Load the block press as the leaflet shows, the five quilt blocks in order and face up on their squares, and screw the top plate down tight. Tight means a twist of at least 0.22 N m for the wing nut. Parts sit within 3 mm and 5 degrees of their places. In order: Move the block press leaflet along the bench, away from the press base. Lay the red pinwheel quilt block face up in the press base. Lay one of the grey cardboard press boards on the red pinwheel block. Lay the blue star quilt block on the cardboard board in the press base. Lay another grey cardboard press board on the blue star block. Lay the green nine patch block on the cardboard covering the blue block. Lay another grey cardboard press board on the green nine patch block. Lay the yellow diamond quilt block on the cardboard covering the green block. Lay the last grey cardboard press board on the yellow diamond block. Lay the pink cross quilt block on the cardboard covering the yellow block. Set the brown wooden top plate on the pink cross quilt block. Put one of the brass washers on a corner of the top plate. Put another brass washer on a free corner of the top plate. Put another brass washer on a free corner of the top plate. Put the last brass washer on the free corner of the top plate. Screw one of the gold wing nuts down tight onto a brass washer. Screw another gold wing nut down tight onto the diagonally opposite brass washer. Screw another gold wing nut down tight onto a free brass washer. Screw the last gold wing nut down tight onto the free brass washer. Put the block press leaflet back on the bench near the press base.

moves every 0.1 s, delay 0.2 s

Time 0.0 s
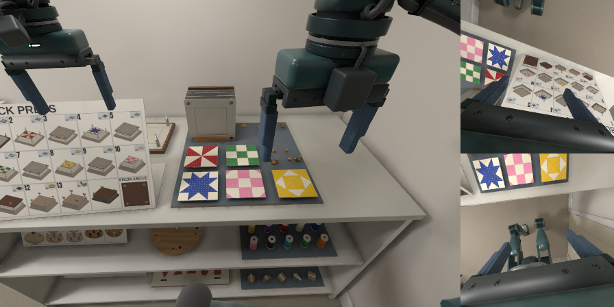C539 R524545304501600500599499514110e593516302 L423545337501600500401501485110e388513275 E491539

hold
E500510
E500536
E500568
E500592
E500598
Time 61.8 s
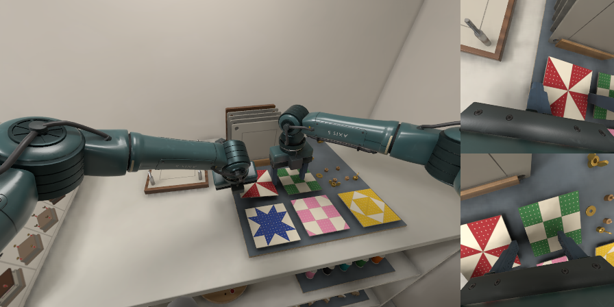C537 R543615363512599502598488515079e590549310 L501617356504590544598488517000e437539298 E488538

R496499500500499500500
R496499500500499500500 L504502499500499498500
R497500499
R496500500500499500500 L503502499501500498500
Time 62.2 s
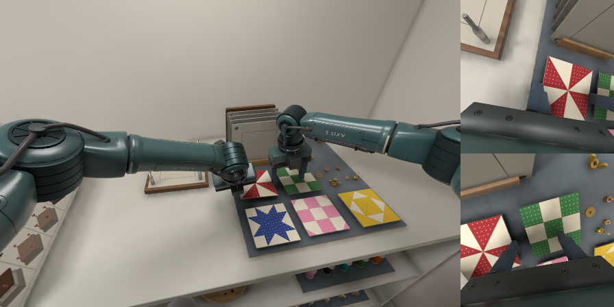C537 R543615364514599502598486516079e589549310 L501617356505590544598486517000e437540298 E488538

R496500500 L503502499501500498500
R496499500500499500500 L503502500500500498500
L504501500500500498500
R496499500501499500500 L504501500500500497500
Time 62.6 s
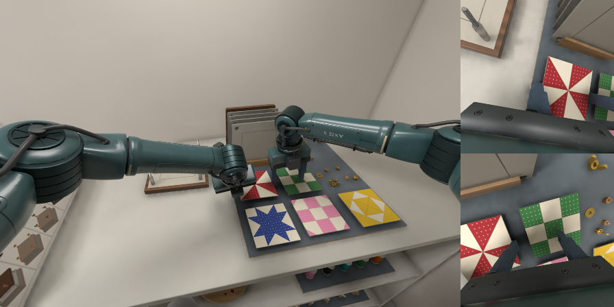C537 R543615364516599502597484517079e588549311 L501619355506589544597485518000e436540298 E488538

L503501500
R496500500 L503501500501500498500
R496500500500499501500 L504501500
hold
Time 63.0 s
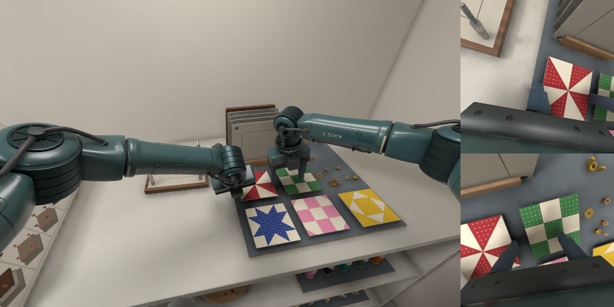C537 R543615364517598503597483517079e588549311 L501619355507589544597483519000e436541297 E488538

L504501500500500499500
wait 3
R497499500 L502501499
R499499500 L501501499
R500499501 L500501499
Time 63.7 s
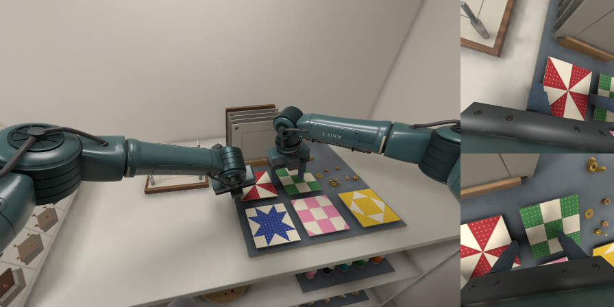C537 R543615364517598504597482517079e588549311 L501619356507589545597482519000e435541298 E488538

R501499501 L499501498
L498501499
R502500500 L497501499
hold
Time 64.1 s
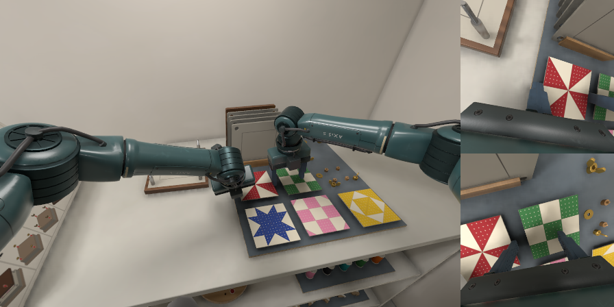C537 R543615364517599503597483518080e588549311 L501619355508589545596482519000e435541297 E488538

hold
hold
R500498500
R500496500500500500460 L498500500
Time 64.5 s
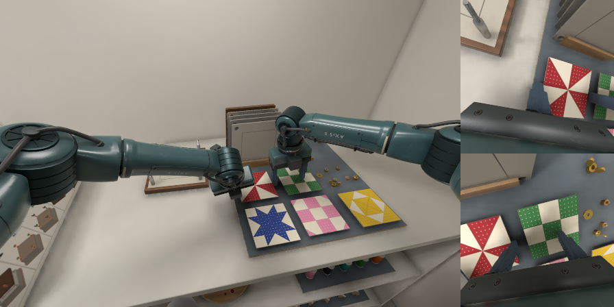C537 R544615364516599503597484518080e589549310 L500619355509589545596481519000e434541297 E488538

R500492500500500500460
R500489500500500500460 L498498501
R499489500502500501460 L498497501
R498491500503500503460 L498497501500500501500
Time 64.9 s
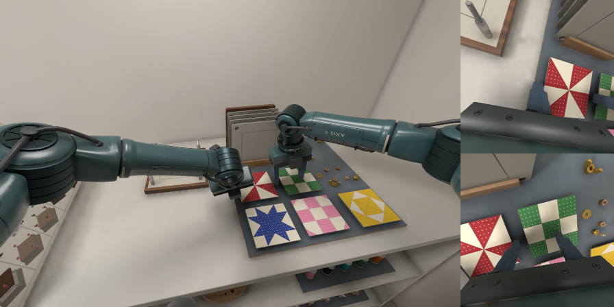C537 R544614364516599503597483518067e589548310 L500619355508589545596482519000e434541297 E488538

R497494501505500505460 L498498501499500502500
R495497502508499506460 L499498501499500502500
R495500501509499507500 L499498501500500502500
R495501500509500508500 L499498501500500502500
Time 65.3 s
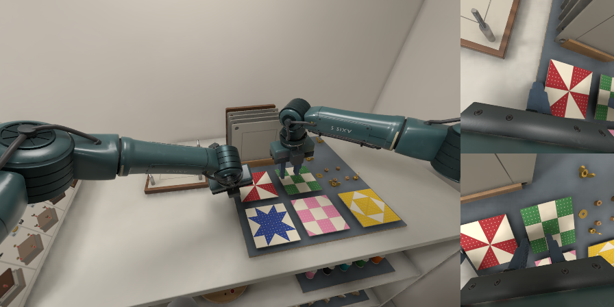C537 R543610364512599508598487517031e592547309 L499618355507589544597483519000e434540297 E488538

R495501500509500508500 L498498502499499503500
R495501500509499508500 L498498502499499503500
R495501501509499508500 L499498502499500503500
R494501501509500508500 L500498502
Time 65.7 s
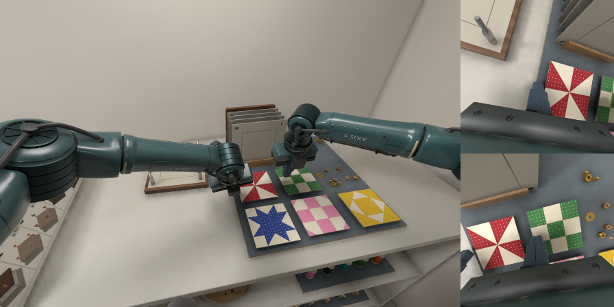C537 R541610365501598522598495517000e598548305 L498617356504590544597486520000e435540297 E488538

R494502500509500507500 L500497501500500502500
R495503500507499506500 L499497501500500502500
R494504499505499505500 L499497501
R493504499503500503500 L500496501500500501500
